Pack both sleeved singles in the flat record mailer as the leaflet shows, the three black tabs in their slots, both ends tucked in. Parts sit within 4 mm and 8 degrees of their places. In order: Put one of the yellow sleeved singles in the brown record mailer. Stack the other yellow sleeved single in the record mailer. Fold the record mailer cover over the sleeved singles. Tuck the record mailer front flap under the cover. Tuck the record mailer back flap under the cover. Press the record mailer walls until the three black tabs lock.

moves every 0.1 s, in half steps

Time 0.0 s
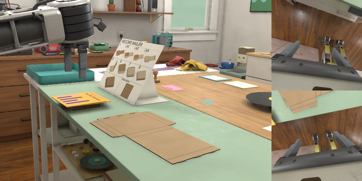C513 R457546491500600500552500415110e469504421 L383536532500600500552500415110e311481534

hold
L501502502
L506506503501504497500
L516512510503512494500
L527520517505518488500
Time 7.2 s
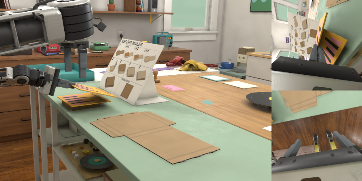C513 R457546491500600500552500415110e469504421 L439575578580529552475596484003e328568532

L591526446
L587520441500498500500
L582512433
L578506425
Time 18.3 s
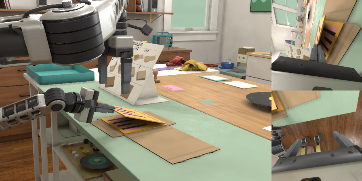C513 R489546446500600500552500415110e478508377 L484584524579529554476596484003e371587485

L500514504494500510500
L503512505489500517512
L505510506483500524500
L505512506481500528508
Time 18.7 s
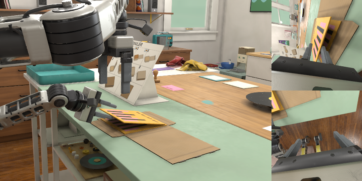C513 R489546446500600500552500415110e478508377 L484587525575542551465591476031e375586488

L506510503480500531500
L506510503480500531508
L507510505479500529500
L507512505479500529504
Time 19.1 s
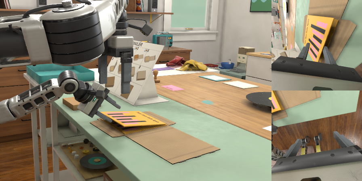C513 R489546446500600500552500415110e478508377 L485589526563564543447577464047e385581491

L506514503482500530500
L505516502482500530500
L504518503479500529500
L503518501481500528500
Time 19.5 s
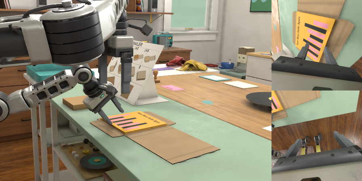C513 R489546446500600500552500415110e478508377 L487592527547582532432557454051e395573494

L499516498483500524500
L499514498488500520500
L500508500492500511500
L500502500
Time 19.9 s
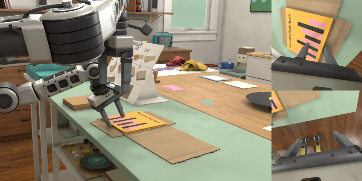C513 R489546446500600500552500415110e478508377 L487595527535590524425543449051e401566496

hold
hold
L491496496
L481488490
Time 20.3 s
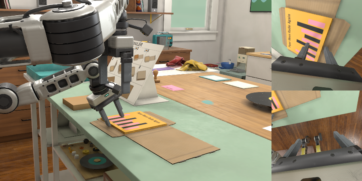C513 R489546446500600500552500415110e478508377 L485594526535591524425542449051e400567496

L473468483
L472446481
L480428483
L490422489
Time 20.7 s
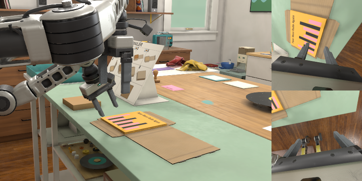C513 R489546446500600500552500415110e478508377 L480582523536590524425543449051e399568495

L496436493
L498458496
L499480498
hold
